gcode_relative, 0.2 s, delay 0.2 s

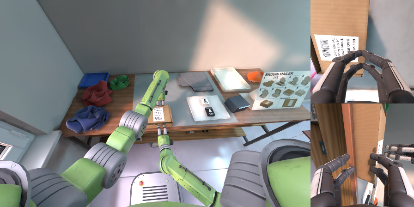R 415 -69 42, 90 3 -43, 43 1 90, 47, tips 18 -37 147, 18 26 147, -18 26 147, -18 -26 147. L 597 -74 97, 0 0 -100, 100 3 0, 0, tips 18 4 146, 18 -6 146, -18 -4 146, -18 6 146. Base. Head -4 52. Camera 108 -7 738, 61 -4 -79, -7 -100 0

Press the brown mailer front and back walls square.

T1 G91 G1 X0.0 Y0.0 Z0.0 A0.0 B0.0 C0.0 S33.1
T1 M100 (thumb) 0.0 2.5 0.0
T1 M100 (index) 0.0 -3.9 0.0
T1 M100 (middle) 0.0 -2.9 0.0
T1 M100 (ring) 0.0 2.4 0.0
